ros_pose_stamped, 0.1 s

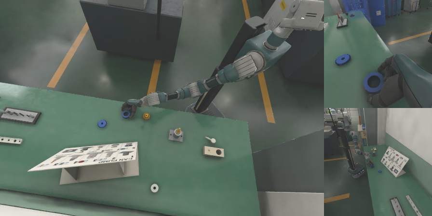R -174 -803 817, 18 -65 -74, -96 -26 0, 42, tips 15 9 125, 15 87 125, 6 44 74, -10 40 66, -21 39 60. Base. Camera 294 -904 1753, -36 31 -88, 53 84 8
pose: {position: {x: -0.1735, y: -0.8032, z: 0.8165}, orientation: {x: 0.741, y: -0.564, z: 0.288, w: 0.222}}
gripper: {position: 0.0416}
thumb: {thumb_x: 0.0147, thumb_y: 0.0089, thumb_z: 0.1246}
index: {index_x: 0.0149, index_y: 0.0873, index_z: 0.1254}
middle: {middle_x: 0.0062, middle_y: 0.0437, middle_z: 0.0740}
ring: {ring_x: -0.0100, ring_y: 0.0401, ring_z: 0.0663}
little: {little_x: -0.0210, little_y: 0.0394, little_z: 0.0596}
base: {forward: 0.0000, left: 0.0000, turn_left: 0.000}

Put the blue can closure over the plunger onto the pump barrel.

pose: {position: {x: -0.1727, y: -0.8060, z: 0.8147}, orientation: {x: 0.741, y: -0.564, z: 0.288, w: 0.223}}
gripper: {position: 0.0285}
thumb: {thumb_x: 0.0152, thumb_y: 0.0150, thumb_z: 0.1246}
index: {index_x: 0.0149, index_y: 0.0797, index_z: 0.1254}
middle: {middle_x: 0.0062, middle_y: 0.0437, middle_z: 0.0746}
ring: {ring_x: -0.0100, ring_y: 0.0400, ring_z: 0.0663}
little: {little_x: -0.0207, little_y: 0.0395, little_z: 0.0597}
base: {forward: -0.0001, left: 0.0000, turn_left: 0.000}
